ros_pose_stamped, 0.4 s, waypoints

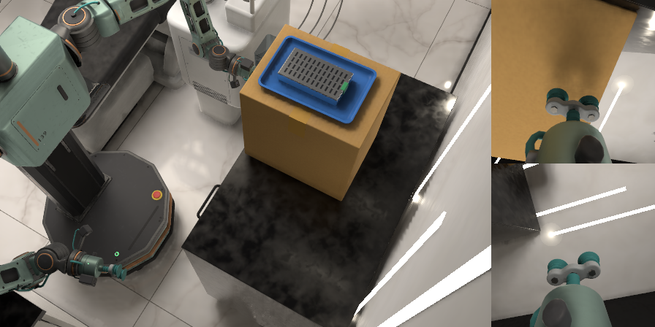R 541 -262 278, 95 30 0, 0 -1 100, 40. L 542 507 137, 100 0 0, 0 100 1, 40. Camera 1011 -346 1587, -24 35 -91, 87 50 -4
right_pose: {position: {x: 0.5406, y: -0.2621, z: 0.2781}, orientation: {x: 0.420, y: 0.568, z: 0.573, w: 0.416}}
right_gripper: {position: 0.0400}
left_pose: {position: {x: 0.5416, y: 0.5072, z: 0.1375}, orientation: {x: 0.006, y: 0.708, z: 0.003, w: 0.706}}
left_gripper: {position: 0.0400}

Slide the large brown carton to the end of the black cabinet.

right_pose: {position: {x: 0.5407, y: -0.2621, z: 0.2780}, orientation: {x: 0.420, y: 0.568, z: 0.573, w: 0.416}}
left_pose: {position: {x: 0.5581, y: 0.5073, z: 0.1379}, orientation: {x: 0.006, y: 0.708, z: 0.003, w: 0.706}}
left_gripper: {position: 0.0000}
